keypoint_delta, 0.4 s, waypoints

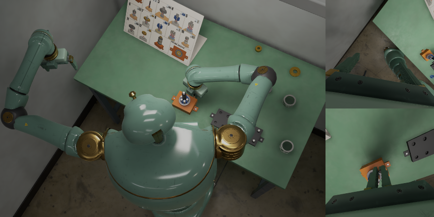R 11 1595 640, 0 100 0, 74 0 -67, 10. L -539 1298 657, 0 100 0, 100 0 0, 110. Base. Camera 2548, -9 94 34, 100 9 0

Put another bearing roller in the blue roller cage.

R470504505507500493493499508 L500500500 B500500500
